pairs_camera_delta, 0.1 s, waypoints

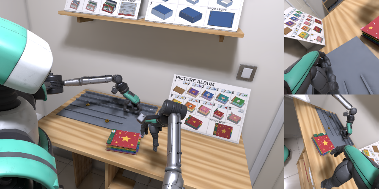R 30 179 782, -8 90 44, -39 -43 81, 86, tips 15 -4 124, 24 97 126, 6 97 125, -10 41 66, -21 39 60. L -59 109 1168, -9 89 45, -98 -16 13, 16, tips 17 -25 106, 17 -69 108, 6 -43 74, -10 -40 66, -21 -39 60. Base. Camera 679, 8 -89 -45

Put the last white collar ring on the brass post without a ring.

R: position x=-1 y=+0 z=-1 grip=-1 thumb thumb_x=+0 thumb_y=+0 thumb_z=+0 index index_x=+0 index_y=+0 index_z=+0 middle middle_x=+0 middle_y=+0 middle_z=+0 ring ring_x=+0 ring_y=+0 ring_z=-1 little little_x=+1 little_y=+0 little_z=+0 | L: position x=+20 y=-15 z=+39 rotation rx=+0.4 ry=+1.0 rz=+0.4 grip=+1 thumb thumb_x=+0 thumb_y=+0 thumb_z=+0 index index_x=+0 index_y=+0 index_z=+0 middle middle_x=+0 middle_y=+0 middle_z=+0 ring ring_x=+0 ring_y=+0 ring_z=+0 little little_x=+1 little_y=+0 little_z=-1 | base forward=+0 left=+0 turn_left=+0.0
